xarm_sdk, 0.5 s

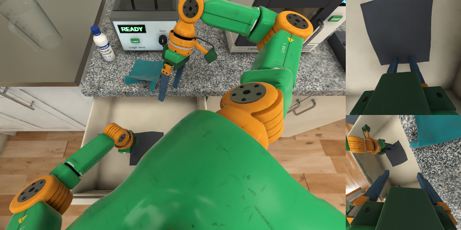R 283 -219 961, -6 37 -93, 20 -90 -38, 80. L 301 -5 707, 0 0 -100, -70 71 0, 30. Camera 92 -45 1350, 28 -28 -92, -71 -70 0
right.set_servo_cartesian([283.0, -219.0, 960.6, -157.9, -1.4, 12.0])
right.set_gripper_position(850)
left.set_servo_cartesian([301.2, -4.8, 706.9, 179.9, 0.3, -135.2])
left.set_gripper_position(321)

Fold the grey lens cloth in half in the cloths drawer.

right.set_servo_cartesian([282.2, -164.4, 957.1, -167.3, -3.3, 34.3])
left.set_servo_cartesian([301.2, -3.6, 703.8, 179.6, 0.3, -135.1])
left.set_gripper_position(322)
